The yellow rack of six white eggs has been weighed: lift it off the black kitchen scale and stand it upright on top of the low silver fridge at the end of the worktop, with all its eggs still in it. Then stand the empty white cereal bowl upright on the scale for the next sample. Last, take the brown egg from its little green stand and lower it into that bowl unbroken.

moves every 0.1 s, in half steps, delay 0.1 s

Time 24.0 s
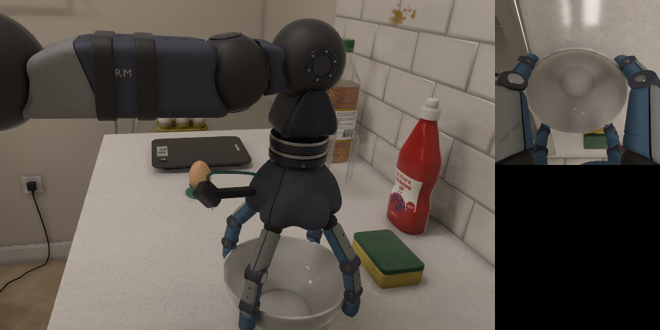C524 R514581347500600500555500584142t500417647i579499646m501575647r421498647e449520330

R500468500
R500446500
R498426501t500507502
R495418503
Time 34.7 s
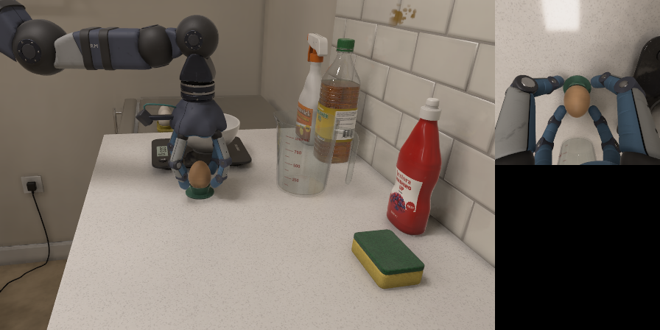C524 R479586425500600500555500584062t500461646i539500647m500539646r462500647e413531430

hold
Rt500502500i497500500m500497500r503500500
Rt500506500i493500500m500494500r507500500
Rt500509500i490500500m500491500r510500500
Rt500511500i489500500m500489500r511500500
Rt500511500i488500500m500489500r512500500
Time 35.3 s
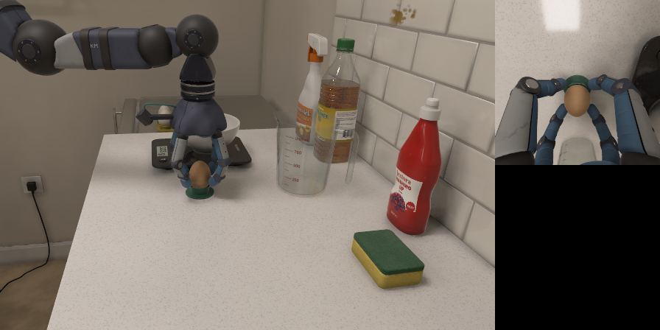C524 R479586425500600500555500584049t500468646i532500647m500533646r469500647e413531430

Rt500510500i495500500m500490500r505500500
Rt500499500i498500499m500499499r502500499
Rt500502498i493500497m500494497r507500497
Rt500504497i490500496m500491496r510500496
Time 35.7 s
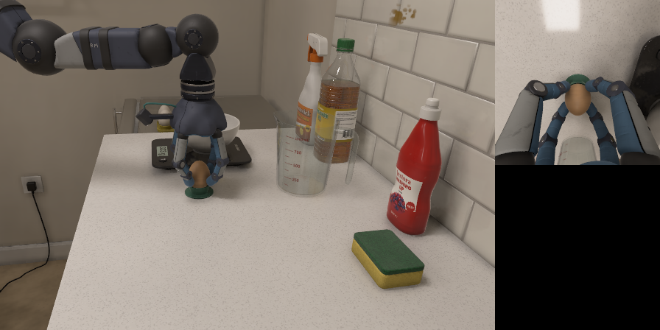C524 R479586425500600500555500584039t500473647i528500647m500528647r472500647e413531430

Rm500492497
R502496499
R502488499
R500470500
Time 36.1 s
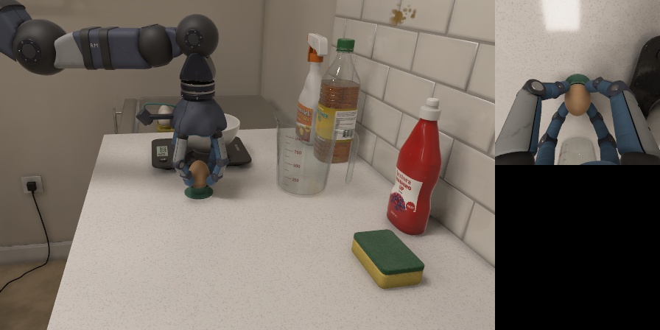C524 R479586425500600500555500584038t500473646i527500647m500527646r473500647e413531430

R501446502
R508424505
R519412512
R524420532
